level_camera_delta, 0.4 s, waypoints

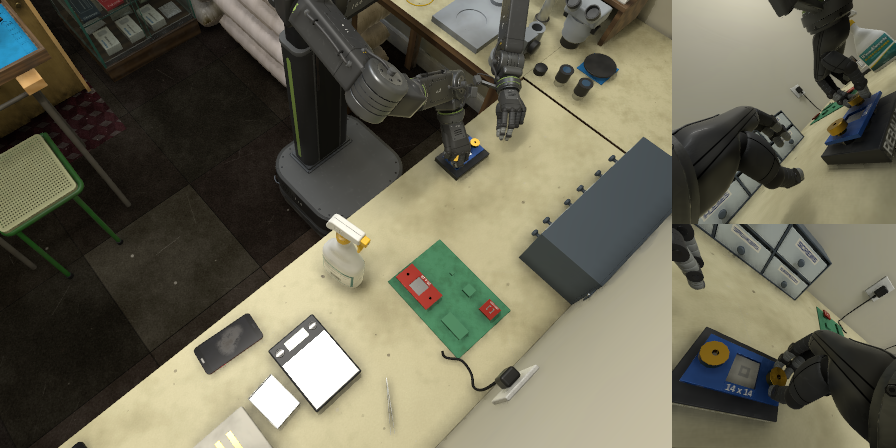R 309 1037 685, -1 100 -1, 36 0 -93, 16, tips 13 23 104, 20 53 106, 4 51 104, -8 36 47, -18 35 43. L 439 1025 750, -5 71 -70, 5 71 71, 38, tips 13 -14 105, 20 -65 105, 5 -64 105, -8 -34 55, -18 -33 50. Base. Camera 1903, 0 90 43, 100 0 0

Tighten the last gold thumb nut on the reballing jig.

R502500501501497499504t500497500i500503500m500503501r500500500l500500500 L500500500500500500501t501500500i499500500r500500500l500500499 B500500500
